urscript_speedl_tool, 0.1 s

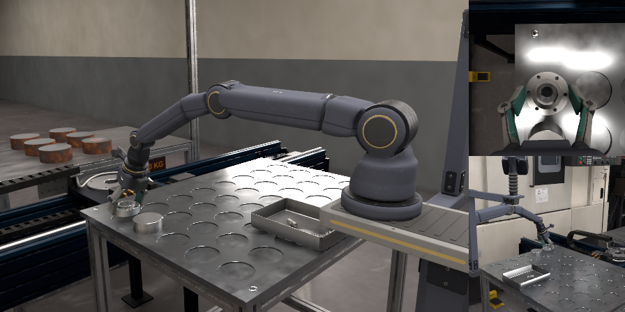R -308 423 1084, -33 90 29, 66 0 75, 75. Camera 456, 0 25 97, 100 1 0

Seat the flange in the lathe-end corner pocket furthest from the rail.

speedl(in_tool([0.003, 0.001, -0.012, 0.00, 0.00, 0.00]), a=5)
rq_move(82)
